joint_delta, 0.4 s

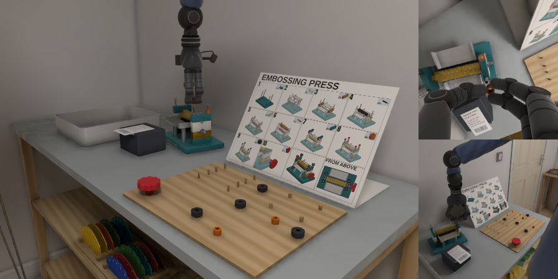R joints 86 22 -110 94 -69 -5 -82, 751 -43 166, 0 0 -100, -44 -90 0, 2, tips 0 -14 159, 15 12 160, -15 10 160. Torso joints 925. Base. Camera 107 -975 389, 58 76 -29, 79 -61 0

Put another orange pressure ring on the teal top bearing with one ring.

R499497499496500496500498t500502499i500497499m500499499 B500500500
